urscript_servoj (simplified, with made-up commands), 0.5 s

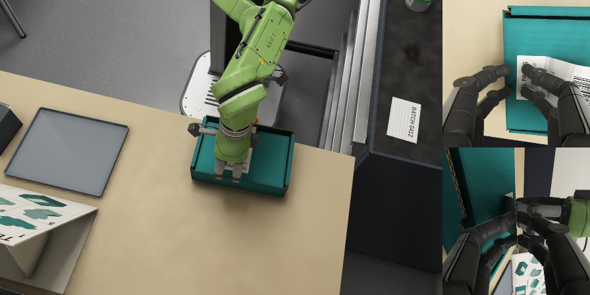R joints -48 -6 40 64 -41 -59 77, 594 129 112, 94 8 -33, 33 2 95, 0, tips 18 -6 146, 18 6 146, -18 6 146, -18 -5 146. L joints -7 41 36 18 35 -110 46, 690 132 87, 8 1 -100, -99 -7 -8, 13, tips 19 14 146, 18 -15 146, -18 -14 146, -18 15 146. Torso joints 708. Base. Camera 1036 190 841, -45 -11 -88, -26 96 2
right: servoj([-0.8372, -0.1118, 0.7022, 1.1236, -0.7185, -1.0269, 1.3504])
right: rq_move(255)
right: set_thumb([0.018, -0.006, 0.146])
right: set_index([0.018, 0.006, 0.146])
right: set_middle([-0.018, 0.006, 0.146])
right: set_ring([-0.018, -0.005, 0.146])
left: servoj([-0.1155, 0.7229, 0.6294, 0.3109, 0.6036, -1.9214, 0.8021])
left: rq_move(229)
left: set_thumb([0.019, 0.014, 0.146])
left: set_index([0.018, -0.015, 0.146])
left: set_middle([-0.018, -0.014, 0.146])
left: set_ring([-0.018, 0.015, 0.146])
set_torso([0.708])
set_base([0.000, 0.000, 0.0000])

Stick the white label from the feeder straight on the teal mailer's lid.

right: servoj([-0.8395, -0.1161, 0.7213, 1.1343, -0.6985, -1.0461, 1.3310])
right: set_thumb([0.018, -0.009, 0.145])
right: set_index([0.018, 0.008, 0.147])
right: set_middle([-0.018, 0.009, 0.146])
right: set_ring([-0.018, -0.008, 0.146])
left: servoj([-0.1161, 0.7197, 0.6263, 0.3125, 0.6004, -1.9162, 0.8005])
left: rq_move(225)
left: set_thumb([0.018, 0.016, 0.146])
left: set_middle([-0.018, -0.015, 0.146])
left: set_ring([-0.018, 0.015, 0.147])
set_base([0.000, 0.000, 0.0001])
